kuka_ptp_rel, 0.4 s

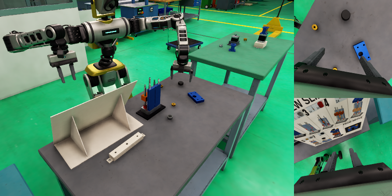R joints 109 81 -91 116 -84 98 -145, 377 -366 293, 14 0 -99, 0 -100 0, 40. L joints 102 45 -121 88 -82 78 -15, 469 297 131, -11 14 -98, 81 58 0, 110. Torso joints 427. Base. Camera 1233 -534 703, -68 49 -55, 59 81 0

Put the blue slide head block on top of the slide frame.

L: PTP_REL {A1 -10.69, A2 -4.51, A3 3.94, A4 -27.53, A5 6.58, A6 -7.95, A7 7.38}
